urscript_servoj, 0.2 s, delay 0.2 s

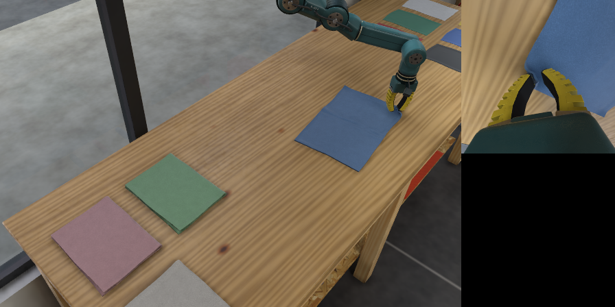R joints -35 21 36 20 0 -77 79, 428 229 23, 0 -1 -100, -69 -73 1, 17. Torso joints 499. Base. Camera 834 -1114 1026, -49 52 -70, 74 68 -1
servoj([-0.6184, 0.3694, 0.6267, 0.3473, -0.0059, -1.3526, 1.3756])
rq_move(207)
set_torso([0.499])
set_base([0.000, 0.000, 0.0000])

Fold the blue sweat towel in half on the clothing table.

servoj([-0.6213, 0.3312, 0.6705, 0.3725, -0.0118, -1.3717, 1.3798])
rq_move(110)
